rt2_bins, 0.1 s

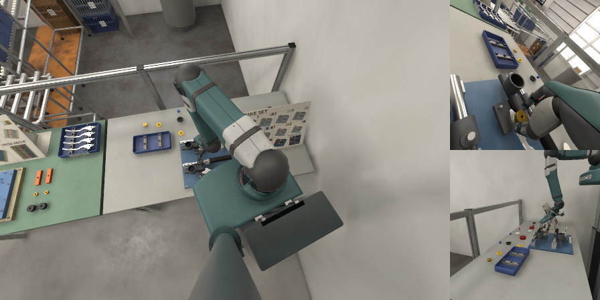R 425 98 93, 0 0 -100, 97 22 0, 10, tips 11 29 124, 19 63 126, 7 44 70. Base. Head -25 68. Camera -8 149 1069, 34 -16 -93, -42 -91 0

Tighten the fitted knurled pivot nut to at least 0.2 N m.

0 128 128 128 128 128 128 228 126 121 130 128 135 130 128 128 128 128 128 128 128 128
